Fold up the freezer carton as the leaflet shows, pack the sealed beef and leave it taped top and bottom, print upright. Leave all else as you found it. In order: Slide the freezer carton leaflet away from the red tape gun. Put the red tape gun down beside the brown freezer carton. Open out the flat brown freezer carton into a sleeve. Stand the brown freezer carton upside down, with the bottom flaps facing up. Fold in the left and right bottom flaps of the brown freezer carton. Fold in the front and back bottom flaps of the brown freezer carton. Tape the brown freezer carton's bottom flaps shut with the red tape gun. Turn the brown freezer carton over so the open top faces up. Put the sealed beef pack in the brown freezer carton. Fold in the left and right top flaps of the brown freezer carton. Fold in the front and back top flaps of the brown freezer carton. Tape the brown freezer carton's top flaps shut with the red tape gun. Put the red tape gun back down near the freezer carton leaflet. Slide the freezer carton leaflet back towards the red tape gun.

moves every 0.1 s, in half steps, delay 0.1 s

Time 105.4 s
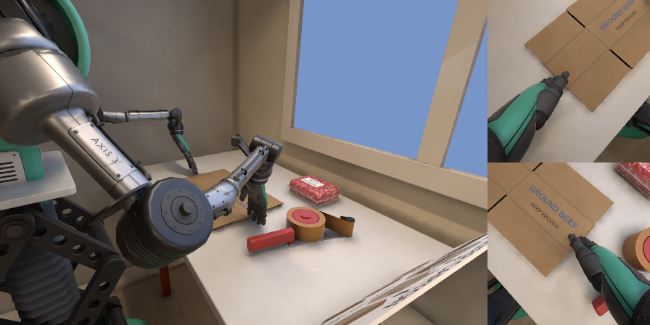C520 R491596396438574476546560565030t556604575i527644597m505653602r482645598l460623586e474548316 L425596496457573447418444489028t556396574i526359601m505346602r482355597l460377585e359538471

R495500507 Lm500501501
R494500510
R494502510
R494502510 Lr500501501
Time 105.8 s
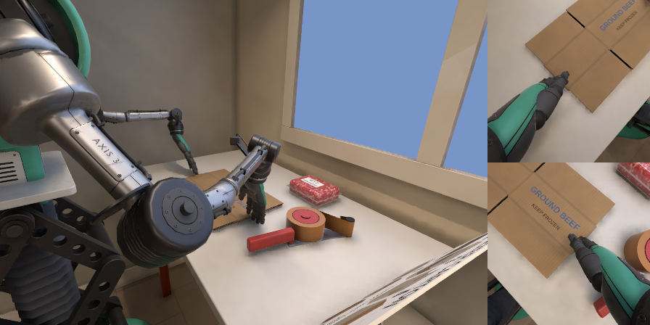C520 R490596398438574476547560565030t556604575i527644597m504654602r482645598l460623586e474548317 L425596496457573448418444488028t556396574i526359601m505347602r482355597l460377585e359538471

R494500510
R494500510
R494500510
R492500510m502499500 Lm499500500
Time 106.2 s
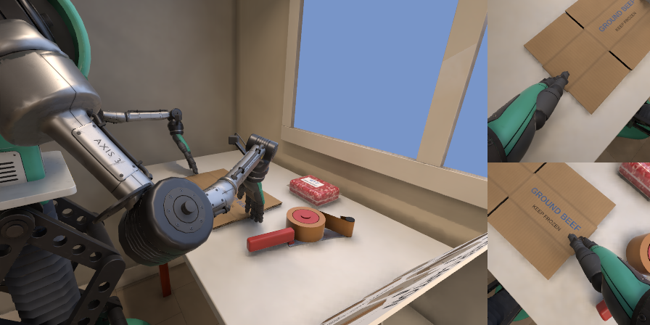C520 R489596400438574476547560565030t556604575i527644597m503654602r482645598l460623586e473548318 L425596496457573448418444488028t556396574i526359601m505347602r482355597l460377585e359538471

R492500510
R492500510
R491500511m504500500
R491502511m505501500
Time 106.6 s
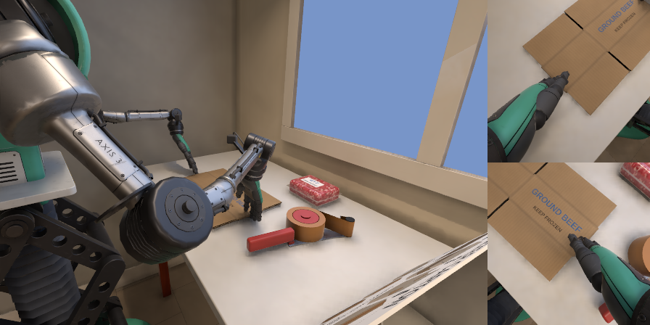C520 R488595401438575476548560564030t556604575i527644597m500653601r482645598l460623586e473549319 L425596496457573447418444488028t556396574i526359601m503347602r482356598l460377585e359538471

R500500500500500500500 L500500500500500500500
Rm507500501l500501498 Lm502501501r500499500
Rm507499502 L500500500
R500500500501496503500m507499501
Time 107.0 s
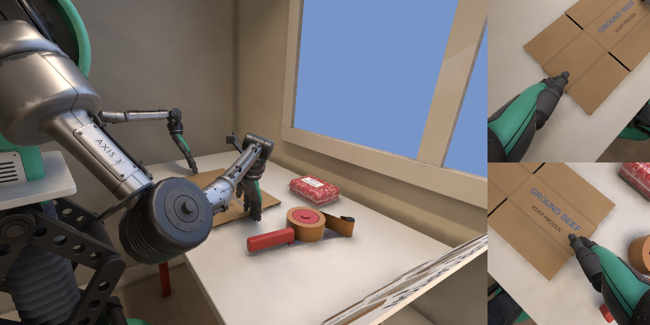C520 R488596401438575477549560564030t556604575i527644597m502654602r482645598l461622587e473549319 L425596497458574448418444488028t556396574i526359601m503347602r482355597l460377585e359538471

Rm507499501 Lm502500501r500500499
Lm503500501r500501500
R497500503
R491498511494500498500 L501500498497502501500m504500500
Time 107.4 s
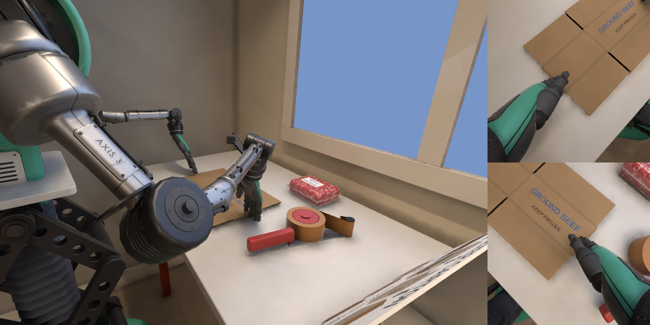C520 R488596401438575477548560564030t556604575i527644597m504653602r482645598l461622587e473549319 L425596497458574448418444487028t556396574i526359601m503347603r482356598l460377585e359538471

R484492522486502492500m506499500 L502500496495504502500m504499499r500499500
R483482525484502491500 L502502494m505499499
R484472522492500494500 L503502493m506499499
R489466517496500498500m510501499 Lm507500499
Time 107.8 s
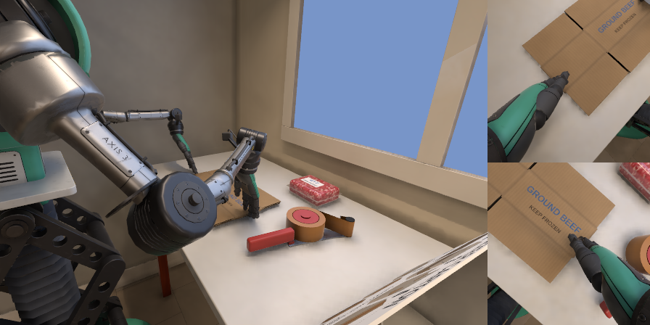C520 R486593404441576472554563556029t556604575i527644597m500652603r482645598l461622587e474548324 L425596496457573447418443488029t556396574i526359600m501346602r482355597l460377585e359538471

R489462517498498499500m510501499 L504502491
R489462517498498499500m511501500 L506504492m508500499
R488462519498496499500 L506504492496504500500m509501500
R485468520502496501500 L505504487492506499500
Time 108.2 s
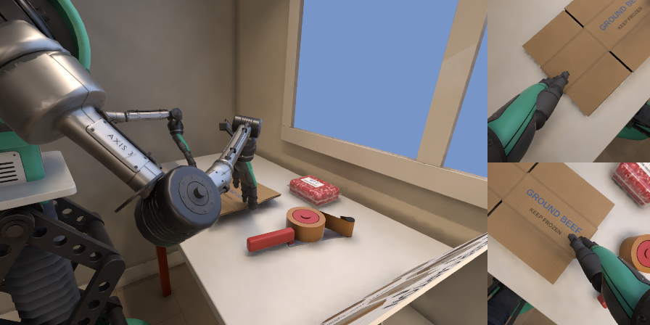C520 R485586406442576470557564552029t556604575i527644597m498653602r482645598l461622587e476547327 L425596496458573447418444487028t556396574i526359600m500347601r482355598l460377585e359538471

R484474523507494505500 L508504486486506496500m510502501
R483484519508494506500m516501499 L508504486m511501501
R487492514m519502498 Lm514501502
Rm522502498 Lm515500501
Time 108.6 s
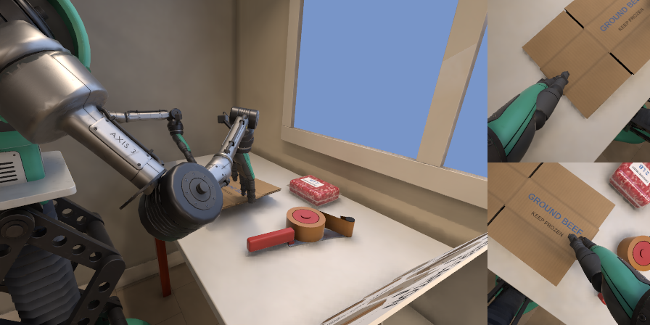C520 R483582408441576473558563551030t556604575i527644597m493653601r481645598l461622587e476547329 L426596495460573444418445487028t556396574i526359600m496348602r482355598l460377585e359538471

Rm523501499 L503506488492510499500m516500500
Rm523499500 Lm518500501
Rm524499500 Lm519500501
R492498508506490507500m525498501 Lm520500501
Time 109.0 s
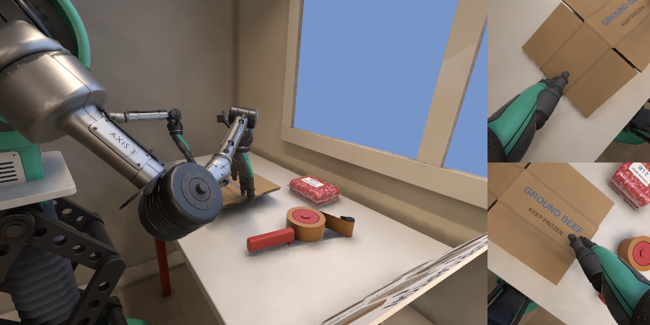C520 R483582409441576473559563551030t556604575i527644597m496655600r482645598l461622587e476547329 L426596496461573444417445487028t556396574i526359600m497348602r482355598l460377585e359538471

R496478505518486514500m525497502 L505504489491508501500m521500500
R502454501533482525500m526496502 L506504492487504499500m522500499
R496448516534498527500m527496502 L512502488483488499500m523501499
R485460535523524527500m526496502 L522498479478468501500m521502500
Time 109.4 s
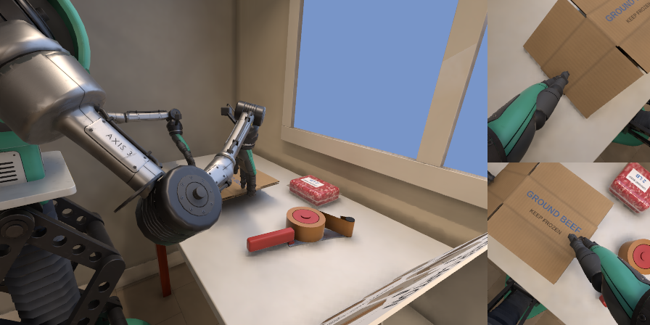C520 R484575409434574484553560560030t556604575i528644597m504653601r482645598l461622587e475547325 L426596495465571439418445484028t556396574i526359600m501348603r482355598l460377585e359538470

R477470549515540526500i499501499m524495502 L526494474476456505500m522500498
R476474553513546527500i497501499m522495502 L526492474474454504500m520500497r499504503
R473476554513546527500i496501499m519495502 L526494474475452503500r498504503
R474478552510548528500i495500500m518494503 L524494473475452503500m517503501r496502501
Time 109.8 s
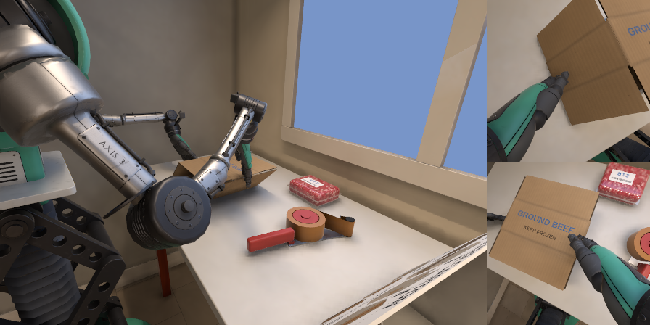C520 R481567420425564517563563545031t556604575i532645595m512655599r482645598l461622587e470552327 L432593492489561421430439462029t556396574i526359600m513345600r484356599l460377585e355542468

R481480551508548527500 L526496479476450505500m513503500
R490484550505550524500i492500499m515492506 L532498485478450506500m510502500r496501501
R500488548505552519500i490499501m512492507 L536498491480448507500m507502500r496501501
R503488545504552517500i488499501m510492507 L538498492480446507500m504502501
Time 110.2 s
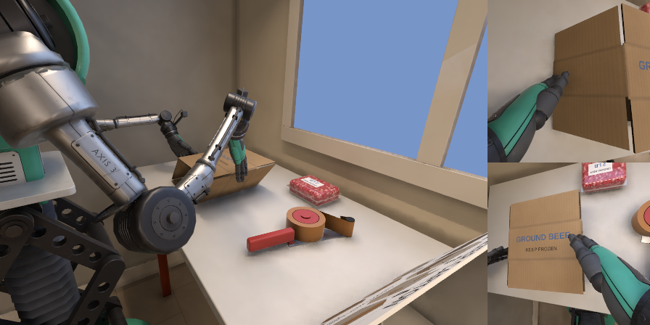C520 R479563430430552548568570523030t556604575i534642597m515655599r482645598l461622587e464556330 L439591489520552417450432446028t556396574i529360601m519346600r484356597l460377585e350545464

R506488542502554516500i488500500m508493506 L540498493480444507500m501501500r495501501
R506488542502556516500i488501499m507493506 L540500493479444509500m499502501
R506486542503556514500m505494506 L538500492479444509500m498500499r495501502
R504486543503556514500i492502498m502494506e490502524 L538500492480444507500m496501500
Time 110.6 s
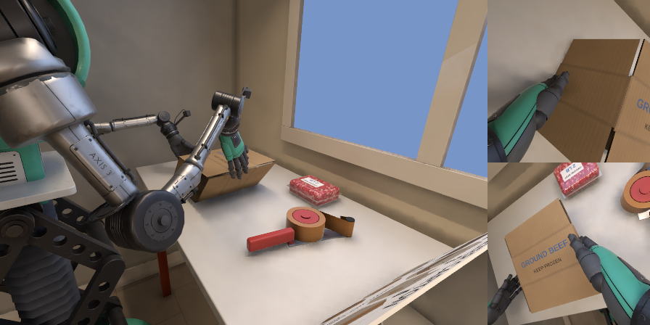C520 R482560439450546573565576497029t556604575i526641598m516653601r482645598l461622587e458559335 L448589489550546426477425438027t556396574i528360601m518348602r483354596l460377585e348549460

R494486550503546512500m502494506e504494526 L531500493482454506500m495499497
R483490556503532508500m501494506e516488529 L522502494485468505500m494498496
R471510559502516505500i497501499m500494506e522484525 L514504493488484502500m493498495
R465532557m499496505l500500499e516486518 L507506494m493499497r498504504
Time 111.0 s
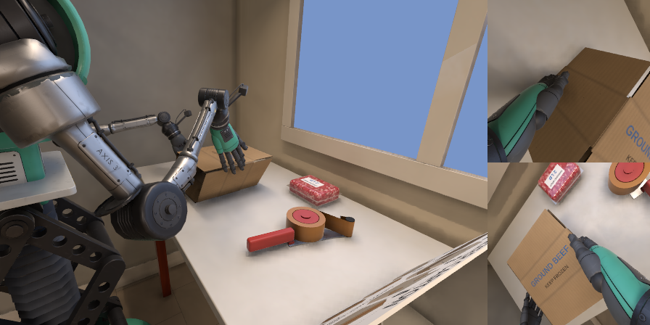C520 R480558449467544584559579482029t556604575i524644595m513651604r482645598l461623586e461556340 L453588489565544438495421439029t556396574i527359600m513345598r481352593l460377585e348551457

R464550554i499499501m497500501e512490514 Lm491500500r498505506
R468554550i502500500m496503497l499500499e505494513 L502506494494500500500i500498497m493501503
R473562543m496503496l499501497e499498513 Li500498497m496501504r498505505
R473570539i503500501m495503497l499502496e501496513 L503504493i500498497m499500502r498505505
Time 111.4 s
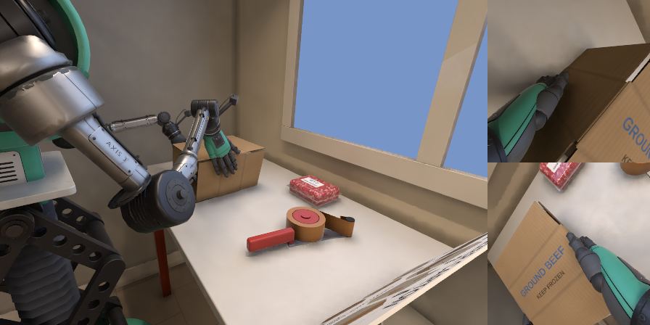C520 R474567459468543585560578483033t568599572i526644596m508652604r482645598l461621587e463555344 L453588489566544439496421439030t556396574i527357598m504345599r481353595l460377585e348551457

R477572534t490504502m496502498e500498511 L505490493i500499497m500501502
R484564528t478510504l499501497e494502508 L509472495i499500498r500505505
R492552518t467516506i500497503l499501497 L513450495i499503502m500502503
Rt460520507l499500497 L517432490t501500500i499501499r501505505
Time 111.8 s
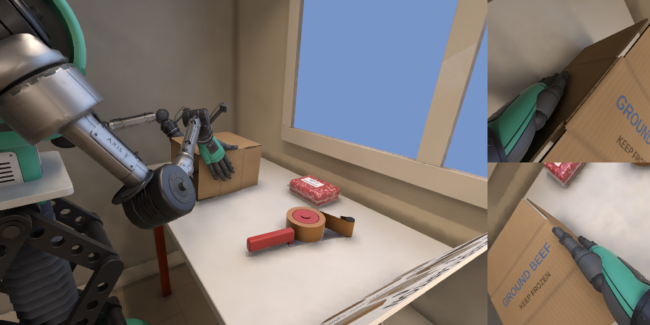C520 R470573464472545585565574483050t588584569i527645596m504654601r482645597l460623585e463554346 L452582489566544439496421439031t555396574i527355596m504345600r480355597l460377585e347550458

Rt455523505m500499501l499500497 L520424483i499503502m500502503r501505505e503486519
R498540506t457523504i500499501 L525424478t499500501i500500497m501502503r502505506
Rt447525503l499502495 L529428473t500501501i501502500m501502503
Rt443525502l500500499 L533432468t500501502i501500497m501500500r503504504
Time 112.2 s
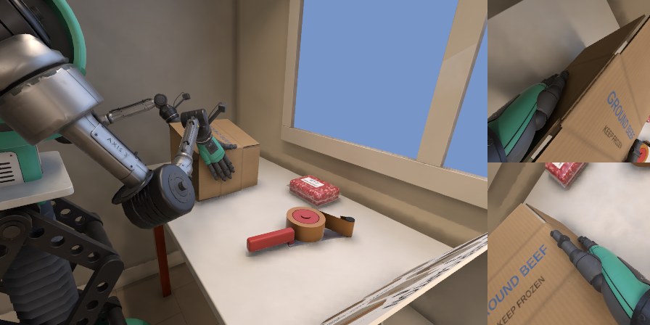C520 R470572464473544586566574483051t585583575i527644597m504654601r482646596l459624581e463554346 L454566486567543439497420440029t555395573i526356596m504347602r481357600l460377585e348547462

Rt441524503r501498502l501500502 L537434464i501499499m500501501r502502502
Rt447523501r501498503l501499504 L539438460i500499500m500498497r502501501
Rt444523498r501498503l501499504 L542442457m500498498r501498499
Rt472505497i500500499r500500501 L539440460t501501501i500501503m500497496r500496496
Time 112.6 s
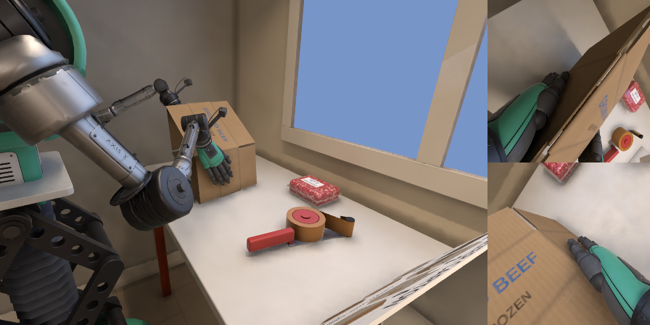C520 R470578464470544585561577482027t534606579i527643597m504653602r482645598l460624584e462555345 L460553479566542438496420441029t556396575i527356595m505348604r483359601l460377585e353546464

Rt487499502 L523456466i500501502m500498498
Rt490499502r500501499 L507478477m500499498
Rt496501499i500501500r500500499 Li499501501m500499498r499499499
Rt502502498i500501499 Li499503503m499499499
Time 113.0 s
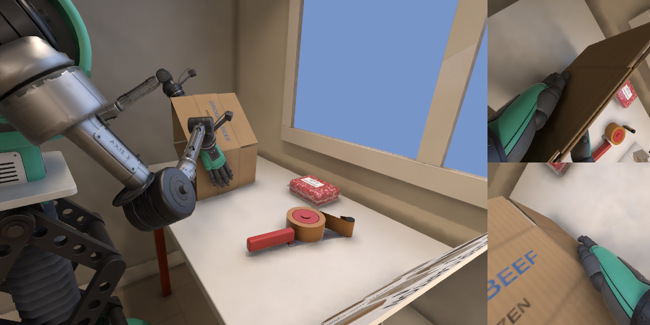C520 R470578464467542585558580483029t527605581i527644596m504653602r482645598l460623585e462555345 L462547475566543439496420440032t557397574i528354593m505346601r483355598l460377585e357544465

Rt504502497i500500501 Li499504505m499501501
R501496503t505502497 Lt499500502i498504505m500502502
Rt505502497
R499496502498500499500t506502496 Li498505506
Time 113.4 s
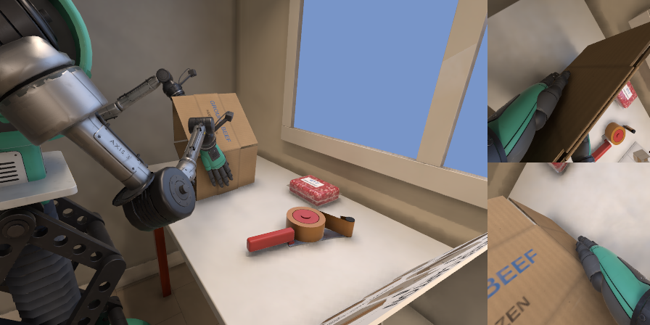C520 R470578464467541585557580483028t534606579i527645595m504653602r482645597l460623585e462555345 L463547476566543438496420440031t558397574i528354594m504347602r482355597l460377585e357544465

Rt507502496 Li498506507
R498496504t508502495 Li498506507
Rt508501495 Lt498500501i498507507
Rt507501495i500499501 Li497507508
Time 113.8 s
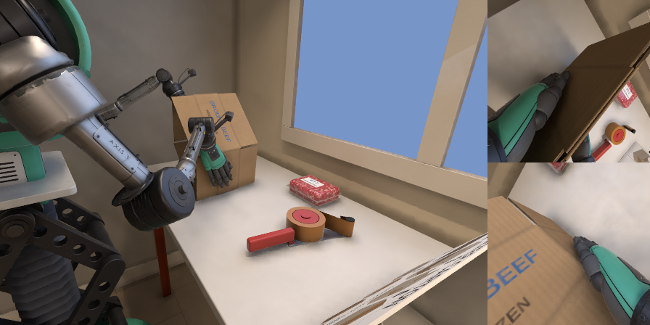C520 R470578464467541585557580483026t546608573i527644597m504653602r482645597l460623585e462555345 L463547476566543438496420440031t557397575i528355595m505347602r482355597l460377585e357544465

Rt506500496i500499501 Lt497500501
Rt505499498 Lt497500501
Rt509497499 Li498507508
Rt507497500i500501499 Lt499500501i498508508
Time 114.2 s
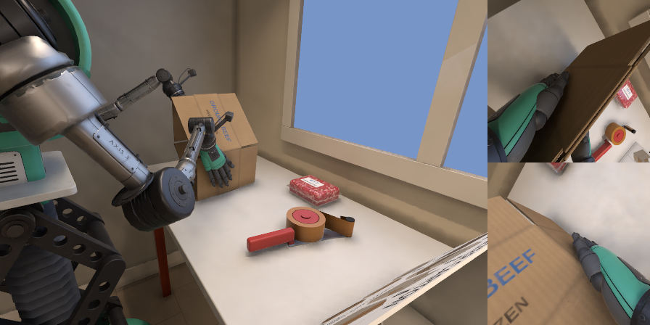C520 R470578464467541585557580483025t552607570i527643598m504653602r482645597l460623585e462555345 L463547476566543439496420440030t555396575i527355595m505347602r482355597l460377585e357544465

Rt508497500 Lt500500501i498508509
Li498508509
Rt504498501i500500499 Lt498499501i498508509
Rt501498502
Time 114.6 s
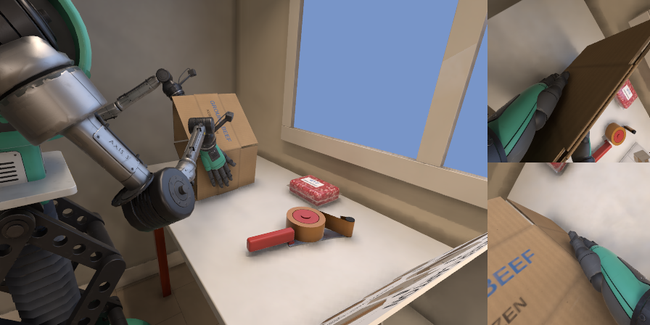C520 R470578464467541585557581483028t559605570i527643597m504653602r482645597l460623585e462555345 L463547476566543439496420440030t556396575i527355595m505347602r482355597l460377585e357544465

Rt500498502 Lt497499500
Rt500498503 Lt493498500
Rt502498503 Lt497499501
Rt502498503i500500501 Lt500501500
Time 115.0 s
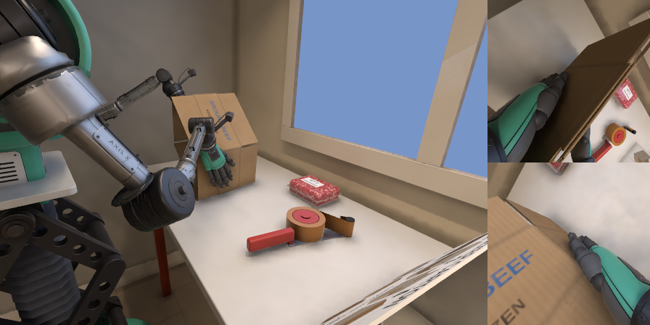C520 R470578464467541585557581483030t558603573i527644596m504653602r482645597l460623585e462555345 L463547476566543439496420440029t551395575i527355595m505347602r482355597l460377585e357544465

Rt501498502 Lt503501500i499509509
Rt498500502 Lt503501500
Rt498500501 Li498509509
Rt500500501i500500499 Lt502501500i497510510
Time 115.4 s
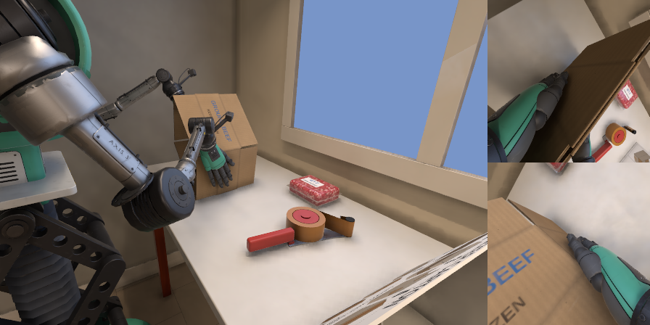C520 R470578464467541585557581483031t557603576i527644597m504653602r482645597l460623585e462555345 L463547476566543439496420439030t554396575i528355595m505347602r482355597l460377585e357544465

Rt499501500
Ri500500499 Li497510510
Li496510510
Rt499501500
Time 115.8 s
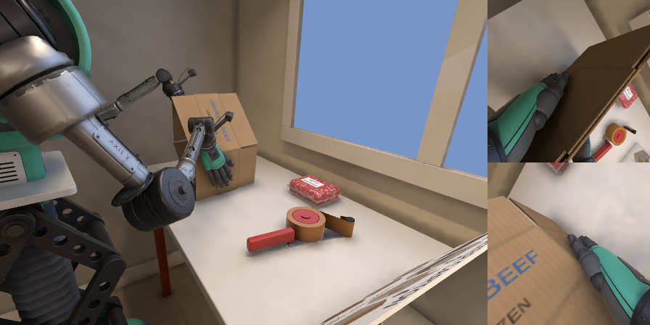C520 R470578464467541585557580483029t555604576i527643596m504653602r482645597l460623585e462555345 L463547476566543439496420440030t556396574i527356596m505347602r482355597l460377585e357544465

Rt501500499 Li497510510
Li497510510
Rt498501499
Rt500500499
Rt502499499
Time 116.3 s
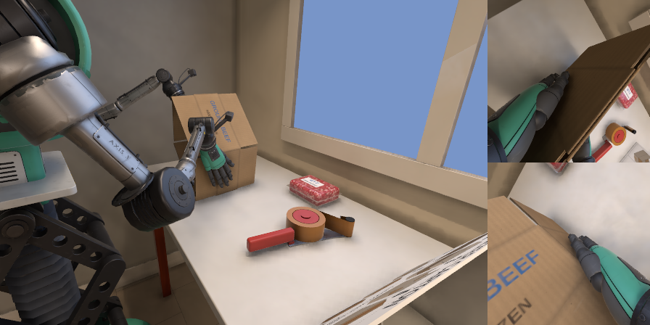C520 R470578464467541585557580483028t553605574i527643596m504653602r482645597l460623585e462555345 L463547476566543439496420440030t556397574i527357596m505347602r482355597l460377585e357544465

Rt503499500
Rt501500500
Rt501500500
Rt502499500
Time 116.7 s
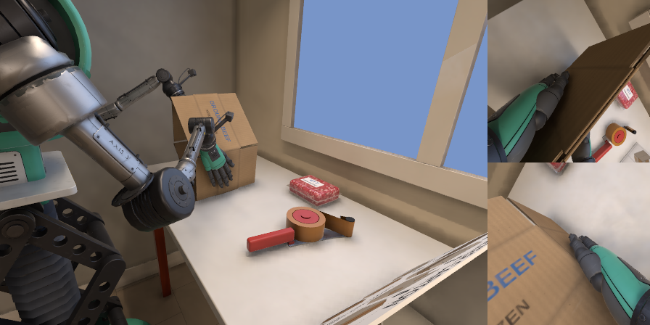C520 R470578464467541585557581483029t554605574i527643596m504653602r482645597l460623585e462555345 L463547476566544439496421439030t556397574i526356596m505347602r482355597l460377585e357544465

Rt503499500 L497516503i498510511
L485540520
L476562531
Rt502499500 L473570534i498509508
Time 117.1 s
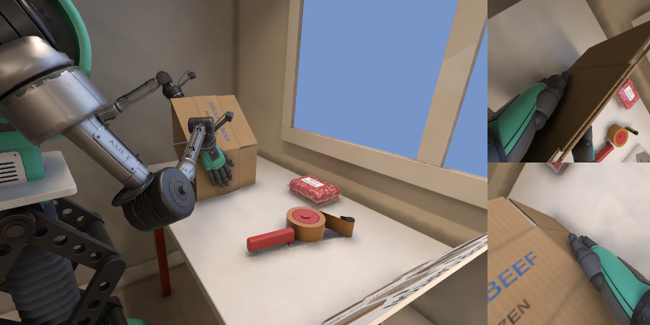C520 R470578464467541585557580483029t556604574i527643596m504653602r482645597l460623585e462555345 L461552479566543438496420440028t556397574i526361602m505347602r482355597l460377585e353545464

Rt500500501r500499501 L475574533i499505504
L479574530
Rr500499502 L483576525i501500500
Rt499500500 L484578522i501499499
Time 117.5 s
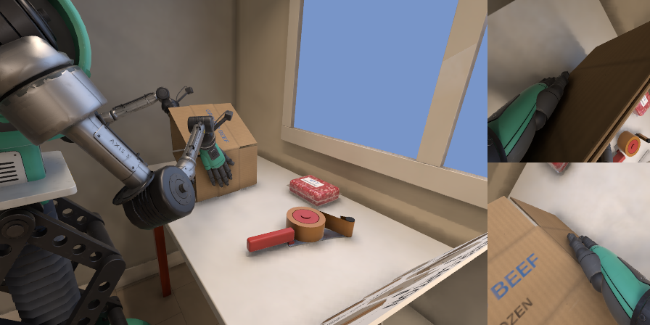C520 R470578465467542584557580482030t557603575i527643596m504654602r482645597l460623585e462554346 L456568485566542437495419441025t556397574i524366607m505347602r482355597l460377585e349548461

L489580515i501498498
R500498500t499500500r500500501 L494580510t499499500i501497497
R506494492r500499501 L490566513i501497497
R515486476t499501500i500499502r500497503 L484538523i501494494
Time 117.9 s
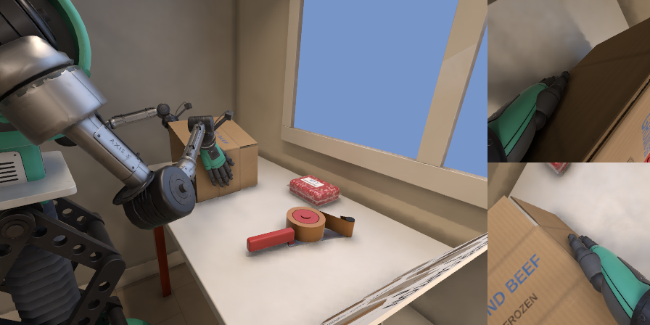C520 R470578464467543584558580482030t555604574i527644596m505654601r482646596l460623585e462554345 L453584489566542437495419441026t556396574i526363604m505347602r482355597l460377585e348550458

R517486475t501500500i500500501r500499501 L483514525i501494494
R511492485r500499500 Lt501501500i501497497
Rr500504495 Li500498498
Lt501500500
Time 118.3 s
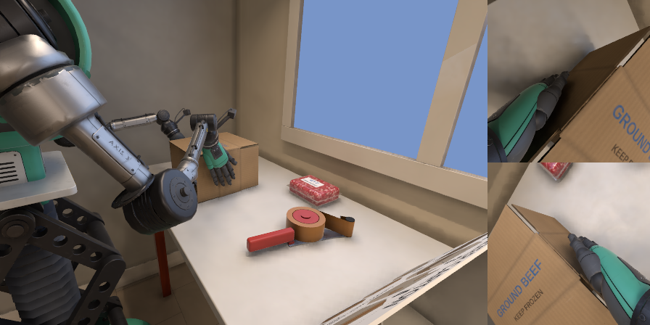C520 R473576460467542584557580483030t556604575i527644597m505653602r483640603l460623585e464555342 L451587493566542437495419441029t555396574i527357598m505347602r482355597l460377585e347550459

Li500500499
hold
Lt499500500
hold
